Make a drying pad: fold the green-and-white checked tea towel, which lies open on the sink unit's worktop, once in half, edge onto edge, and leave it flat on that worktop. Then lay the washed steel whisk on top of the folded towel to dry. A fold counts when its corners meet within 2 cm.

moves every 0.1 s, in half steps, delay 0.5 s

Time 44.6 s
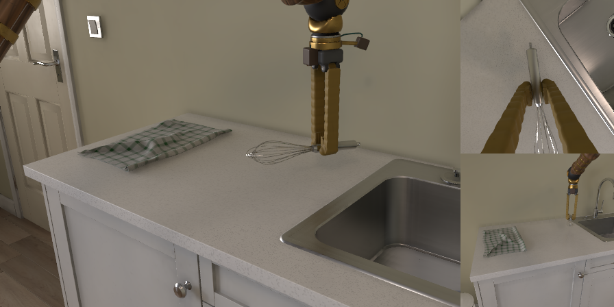C520 R552599519501600500534499406019

R442482547500492500500
R434482552500492500500
R428482557501492501500
R426482559501492501500
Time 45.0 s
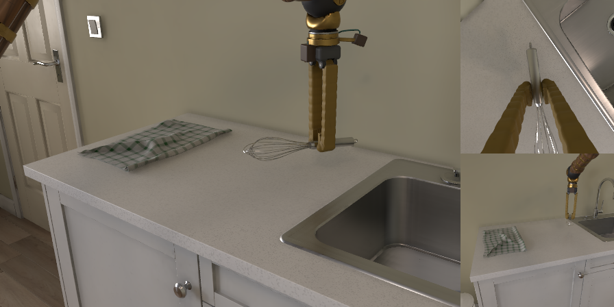C520 R552598520500600500534500406019

R426486559501492501500
R425490557501492501500
R425492557500492503500
R425494560500492503500
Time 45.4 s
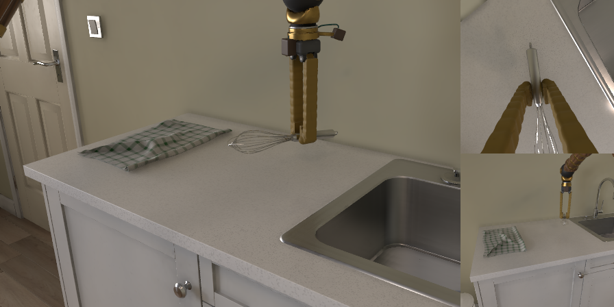C520 R538595530501600500540499408019

R425496560501492501500
R425498560501492501500
R425500560501492501500
R425502560501490501500
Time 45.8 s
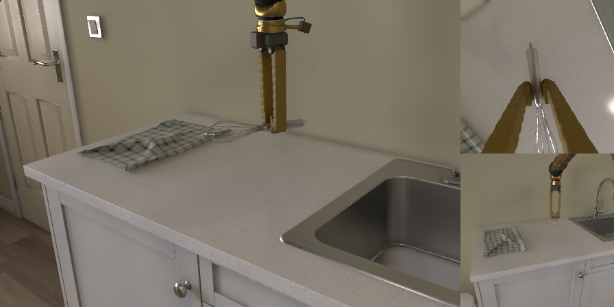C520 R522592543501600500545499411019

R423500558501490501500
R425502557501492501500
R426504559501492501500
R425506560501492501500
